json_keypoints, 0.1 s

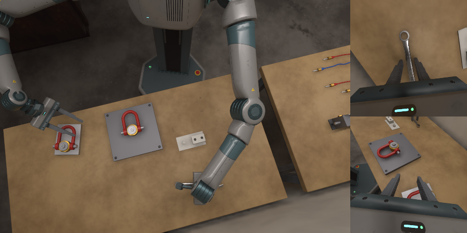R 584 -356 986, 20 61 -76, 95 -31 0, 60. L 771 227 873, 0 0 -100, -99 -14 0, 39. Camera 694 118 1976, -22 -3 -98, -13 99 0
{"right": {"points": [559.9, -430.2, 1077.1, 545.9, -344.2, 985.4, 622.0, -368.7, 985.7]}, "left": {"points": [770.4, 227.0, 993.4, 741.4, 222.6, 873.3, 799.8, 231.0, 873.4]}}

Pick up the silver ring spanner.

{"right": {"points": [559.9, -430.0, 1077.2, 545.9, -344.1, 985.4, 622.0, -368.6, 985.7]}, "left": {"points": [770.7, 226.8, 993.2, 760.8, 225.4, 873.2, 780.6, 228.2, 873.3]}}
